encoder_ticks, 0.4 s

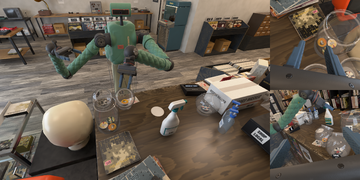R joints 3 50 40 129 -68 65 -20, 554 -467 337, 63 77 -7, 77 -63 -3, 110. L joints 77 9 -56 86 -133 81 28, 930 -183 274, 61 -37 -70, -56 -83 -6, 42. Torso joints 735. Camera 1498 -296 717, -74 23 -63, 29 96 1
2078,2621,2500,3516,1274,2783,1818,110,2929,2151,1406,3030,529,2974,2368,42,735

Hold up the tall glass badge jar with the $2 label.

2078,2622,2500,3518,1273,2782,1820,110,2959,2075,1385,2903,517,2977,2383,38,735
